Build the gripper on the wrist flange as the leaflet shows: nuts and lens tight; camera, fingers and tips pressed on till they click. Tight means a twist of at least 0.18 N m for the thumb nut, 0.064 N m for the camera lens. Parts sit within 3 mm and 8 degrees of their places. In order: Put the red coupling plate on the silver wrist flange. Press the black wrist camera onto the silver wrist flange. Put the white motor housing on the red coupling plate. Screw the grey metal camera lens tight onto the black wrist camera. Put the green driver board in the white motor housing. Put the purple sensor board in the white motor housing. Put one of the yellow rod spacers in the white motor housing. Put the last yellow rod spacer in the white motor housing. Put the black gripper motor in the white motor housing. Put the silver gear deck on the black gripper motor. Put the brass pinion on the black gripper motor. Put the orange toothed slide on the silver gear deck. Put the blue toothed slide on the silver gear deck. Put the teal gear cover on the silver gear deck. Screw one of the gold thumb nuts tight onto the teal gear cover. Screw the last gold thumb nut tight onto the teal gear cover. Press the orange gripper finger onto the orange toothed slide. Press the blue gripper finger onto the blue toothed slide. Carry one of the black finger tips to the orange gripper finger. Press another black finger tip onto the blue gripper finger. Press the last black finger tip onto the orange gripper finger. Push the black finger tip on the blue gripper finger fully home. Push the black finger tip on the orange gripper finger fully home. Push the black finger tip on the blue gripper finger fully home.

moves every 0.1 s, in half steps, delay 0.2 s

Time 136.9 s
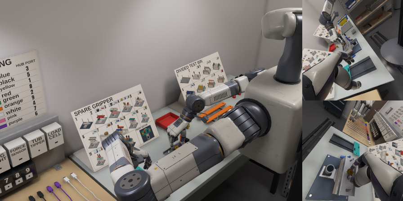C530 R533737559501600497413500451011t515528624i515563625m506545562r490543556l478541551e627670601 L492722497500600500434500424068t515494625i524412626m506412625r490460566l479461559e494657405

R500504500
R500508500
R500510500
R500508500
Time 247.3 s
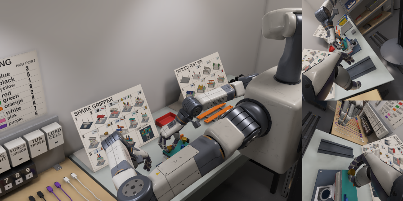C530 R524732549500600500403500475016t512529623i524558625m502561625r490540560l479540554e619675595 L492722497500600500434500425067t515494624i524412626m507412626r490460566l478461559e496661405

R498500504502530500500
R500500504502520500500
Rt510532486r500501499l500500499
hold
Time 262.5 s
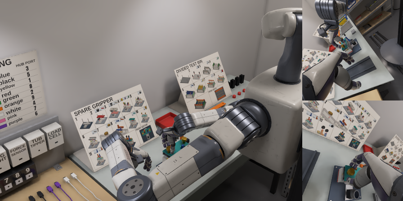C530 R524732550500600500463500593036t514521624i524572625m506572625r490541562l478540556e604695569 L492722497500600500434500425067t515494624i524412626m507412626r490460566l478461559e496661405

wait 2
Rt500499500i500502500m500502500
R500498500
R500496500
R500494500t500499500
R500482500
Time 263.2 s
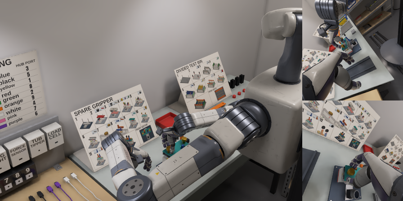C530 R524732550500600500463500593037t515521624i524573626m506573625r490540566l478539559e604695569 L492722497500600500434500425067t515494624i524412626m507412626r490460566l478461559e496661405

R500468500
R500458500
R500460500
R500474500
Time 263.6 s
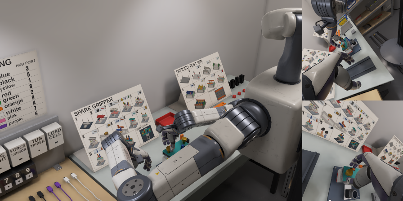C530 R524728550500600500463500593038t515521624i524573626m506574625r490540566l478539559e604694569 L492722497500600500434500425067t515494624i524412626m507412626r490460566l478461559e496661405

hold
hold
hold
hold
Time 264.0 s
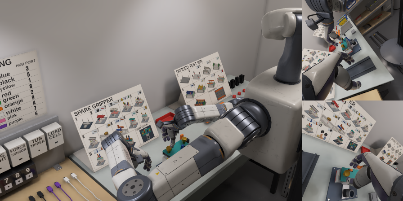C530 R524724550500600500463500593038t515521624i524573626m506574625r490540566l478539559e602693570 L492722497500600500434500425067t515494624i524412626m507412626r490460566l478461559e496661405

Rt500496501i499505501m500496498
Rt500487502i497515502m499483487
Rt500476500i495524500m499471467
Rt501473498i495526497m500476458
Rt500479497i494518496m501488464
Rt500489498
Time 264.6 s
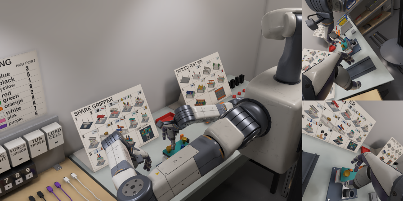C530 R524724550500600500463500593053t515504626i520593627m505549602r490540566l478539559e602693570 L492722497500600500434500425067t515494624i524412626m507412626r490460566l478461559e496661405

Rt500496499m501500492
hold
Rm500500499
hold
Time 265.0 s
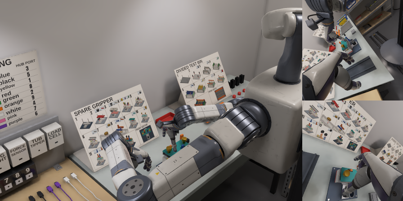C530 R524724550500600500463500593072t515488623i515606624m506544574r490540566l478539559e602693570 L492722497500600500434500425067t515494624i524412626m507412626r490460566l478461559e496661405

R502500506500494500500t500511502i500484502
R507500516500480502500i500482502
R515502536500460502500t500512501i500485501e552484560
R524504559498436502500t500510500i500489500e585472589
R532504577498418502500t500509500i500489500e611460604
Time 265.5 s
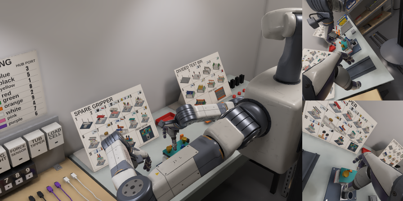C530 R524724552500600500455500589055t515497625i515590626m506544574r490540566l478539559e604693572 L492722497500600500434500425067t515494624i524412626m507412626r490460566l478461559e496661405

R535504583496408502500t500510500i500489500e625452602
R535506583496404502500t500510500i500489500e621442588
R535514583496404502500t500509500i500495500e610434574
R533522579496408502500t500508500i500494500e588432559
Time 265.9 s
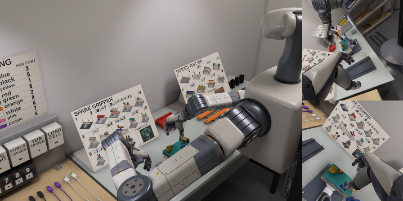C530 R530725566500600499416501555037t515509625i515578626m506544574r490540566l478539559e622686589 L492722498500600500434500425067t515494624i524412626m507412626r490460566l478461559e496661405

R530530573494418502500t500509500e559432546
R526536569494426502500t500501499i500495499
R524540567496430500500t500501500i500499500
R522540565496432500500t500507499i500493499
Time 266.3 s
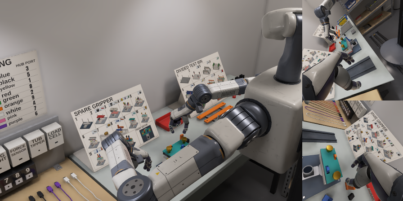C530 R536729580501600496400501500023t515519625i515571626m506544574r490540566l478539559e639674601 L492722497500600500434500425067t515494624i524412626m507412626r490460566l478461559e496661405

R522536561496434500500t501520496i502483496m500500497r500500498l501500498
R518532551496442502500t500504500i500501500m500500501r499500500l501500501
R515526538498452502500m500500501
R509518522500472502500r500500501
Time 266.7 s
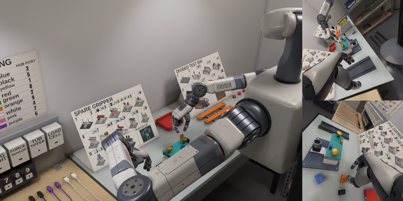C530 R541736592503600495409501458006t515530623i516560623m506544573r490540565l479539558e640669603 L492722497500600500434500425067t515494624i524412626m507412626r490460566l478461559e496661405

R504510510500488500500
hold
Rt500499500
hold
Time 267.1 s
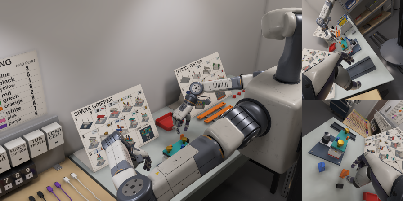C530 R542740596503600495418500443018t515524625i515570625m506544574r490540566l479539560e637672602 L492722497500600500434500425067t515494624i524412626m507412626r490460566l478461559e496661405

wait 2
R500514498
R500530498
R500550498
R498560500
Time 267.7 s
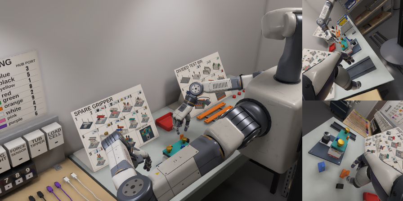C530 R542741595503600495418500443019t515523625i515570625m506544574r490540566l479539560e636672601 L492722497500600500434500425067t515494624i524412626m507412626r490460566l478461559e496661405

R500562500
R500554500
R500536500
R500522500 L500500500
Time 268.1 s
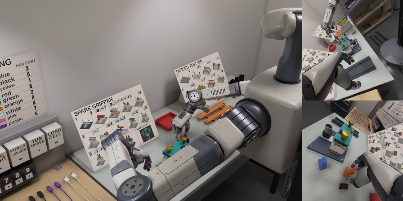C530 R542752595504600495418500443019t515523625i515570625m506544574r490540566l479539560e634677598 L492722497500600500434500425067t515494624i524412626m507412626r490460566l478461559e496661405

hold
hold
hold
Rt500506500i499496500
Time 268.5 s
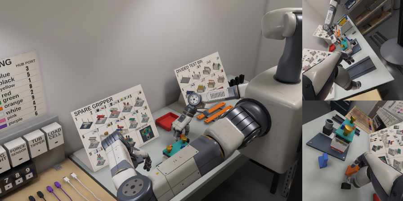C530 R542756595503600495418500443019t515523625i516570625m506544574r490540566l479539560e633679596 L492722497500600500434500425067t515494624i524412626m507412626r490460566l478461559e496661405

hold
Ri500495500
R500502500t500505500i500494500
Rt500505500
Rt500500499i501494500
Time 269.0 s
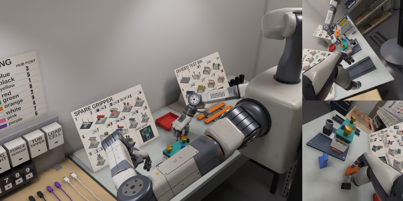C530 R542755595503600495418500443012t515529625i515567626m506544574r490540566l479539560e633679597 L492722497500600500434500425067t515494624i524412626m507412626r490460566l478461559e496661405

Rt500499499i501493499
Ri501493499
Ri500493500
Ri500495500
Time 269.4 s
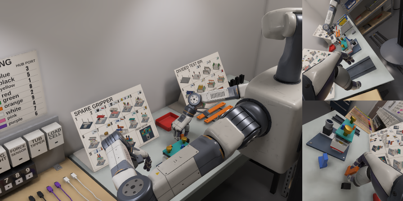C530 R542755595503600495418500443009t515528624i516561626m506544574r490540566l479539560e633679597 L492722497500600500434500425067t515494624i524412626m507412626r490460566l478461559e496661405

Rt500501500i500499500
Rt501511497i501492496m500500498r500500499l500500499
Rt502520494i503484492m500500497r500500497l500500497
Rt502525492i504478490
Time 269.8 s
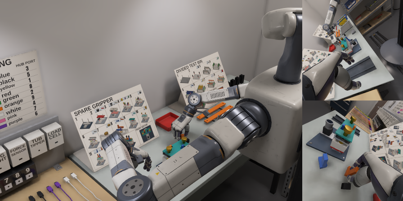C530 R542755595503600495418500443009t515527624i516558626m506544574r490540566l479539560e633679597 L492722497500600500434500425067t515494624i524412626m507412626r490460566l478461559e496661405

R500494500m500500497r500500497l501500497
R500480500m500500497r500500497l501501498e504486510
R498460496500504500500t504522492m500500497l501501498e513476516
R494440486500516500500m500500497r500500497l500500498e525468523
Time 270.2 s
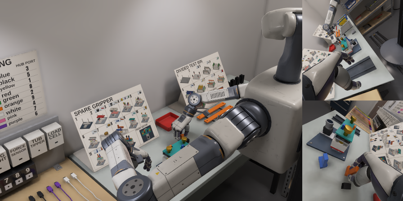C530 R542755595503600495418500443005t513531624i518557625m506544571r490540563l479539556e633679597 L492722497500600500434500425067t515494624i524412626m507412626r490460566l478461559e496661405

R489428470500530500500e533462525
R485420454500548500500t507521493m500500497r500500497l500500498e535458525
R484416441500558500500e533470517
R482416435498562500500m500500497r500501498l500501498e526500503
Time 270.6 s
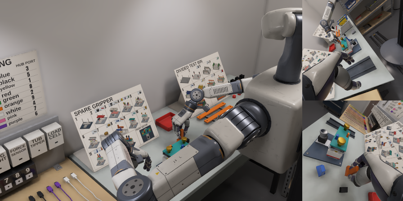C530 R541744592503600495411500454005t513531623i519557625m506544567r490540560l479540554e637674600 L492722497500600500434500425067t515494624i524412626m507412626r490460566l478461559e496661405

R480416433498564500500e512524490
R478426433500570500500e493534482
R476440429500576500500t505522492m500501498r499501499l500501499
R476466427500580500500
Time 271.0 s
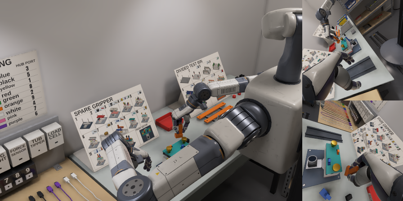C530 R537728580501600494400500493005t515531624i519557625m506544564r490541558l479541552e642672602 L492722497500600500434500425067t515494624i524412626m507412626r490460566l478461559e496661405

R474490425500580500500
R474508425500578500500t505522492r500501499
R476514431502572500500
R484516445502558500500
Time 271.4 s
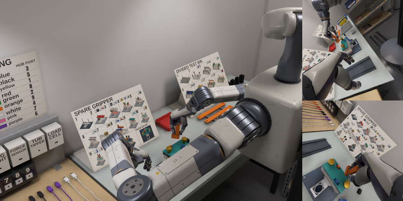C530 R533722566497600494410500543006t515531624i519557625m506545562r490541557l478542551e634681595 L492722497500600500434500425067t515494624i524412626m507412626r490460566l478461559e496661405

R489516462502540498500e449528456
R495514480500522498500e471512477
R498510490
R500508498
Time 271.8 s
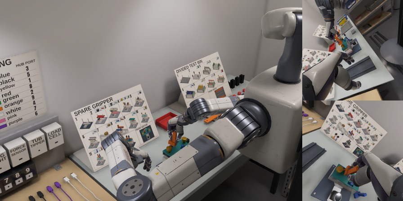C530 R530725556495600496430499571006t516531624i519557625m506545562r490542556l478542551e622691584 L492722497500600500434500425067t515494624i524412626m507412626r490460566l478461559e496661405

hold
R500502500t506522492r500501500
hold
hold
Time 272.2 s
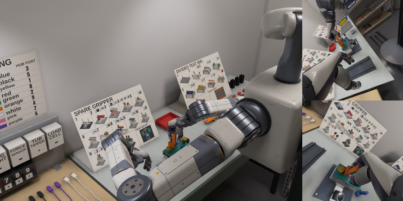C530 R530726556495600496431500572006t516531624i519557625m506545562r490542556l478542551e620691583 L492722497500600500434500425067t515494624i524412626m507412626r490460566l478461559e496661405

hold
hold
R500502502504504498500
R498506502506508498500t501522492
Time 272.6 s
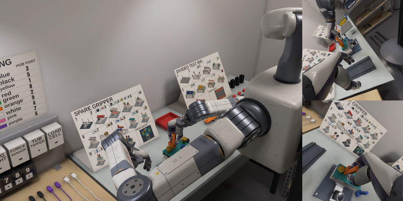C530 R530726556495600496431500572006t519530624i519557625m506545562r490543556l478542551e620691583 L492722497500600500434500425067t515494624i524412626m507412626r490460566l478461559e496661405

R498508500506508500500
R500510500504506500500
R500510500
R500510500
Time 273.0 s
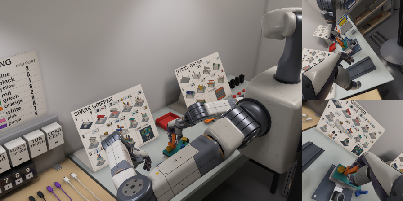C530 R529727556496600499434498575006t519530624i518557625m506545562r490543556l478542551e619692582 L492722497500600500434500425067t515494624i524412626m507412626r490460566l478461559e496661405

hold
hold
hold
R500498502
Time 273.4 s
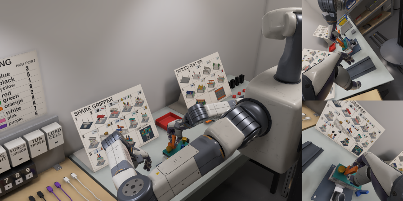C530 R529728556495600500435497576006t519530624i518557625m506545562r490543556l478542551e618692581 L492722497500600500434500425067t515494624i524412626m507412626r490460566l478461559e496661405

R500492502
hold
R500494500
hold
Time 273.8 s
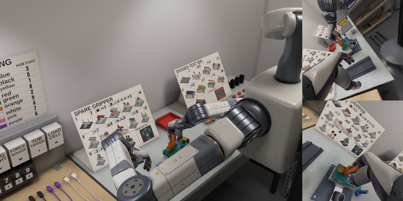C530 R529727556496600500435497576006t519531624i518557625m506545562r490543556l478542551e618692581 L492722497500600500434500425067t515494624i524412626m507412626r490460566l478461559e496661405

hold
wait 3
R500502502500490498500
R500504504500480498500
R500504504t501522492i502478490
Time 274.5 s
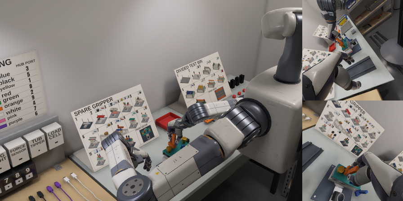C530 R529727556496600499435498576006t519531624i518557625m506545562r490543556l478542551e618692582 L492722497500600500434500425067t515494624i524412626m507412626r490460566l478461559e496661405

R502506502500492500500
R500508500
R500508500
hold
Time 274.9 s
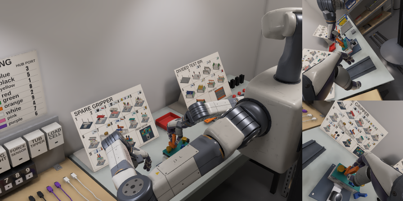C530 R529727557497600499428498569006t518530624i516557625m506545562r490543556l478542551e620691583 L492722498500600500434500425067t515494624i524412626m507412626r490460566l478461559e496661405

hold
Rt499522492
hold
hold
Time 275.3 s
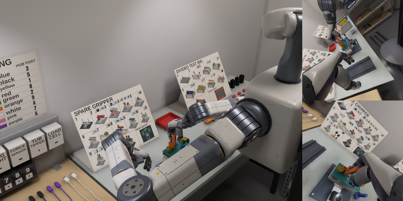C530 R529728557496600499428498569006t518530624i516557625m506545562r490543556l478542551e620691583 L492722497500600500434500425067t515494624i524412626m507412626r490460566l478461559e496661405

R500490500
R500470500
R498454500500500500500e486482512
R500450500
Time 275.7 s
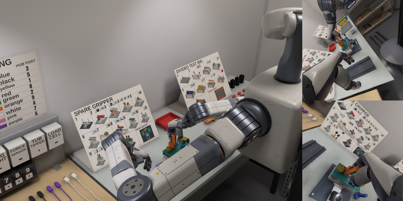C530 R530727557497600499428498569006t517531624i516557625m506545562r490543556l478542551e620691583 L492722497500600500434500425067t515494624i524412626m507412626r490460566l478461559e496661405

R500450500
R500454500
R500468500
hold
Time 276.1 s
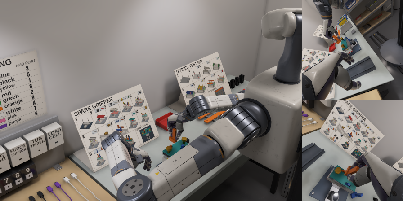C530 R530719557496600499428498569006t516531624i516557625m506545562r490543556l478542551e618688585 L492722497500600500434500425067t515494624i524412626m507412626r490460566l478461559e496661405

hold
hold
hold
hold
hold
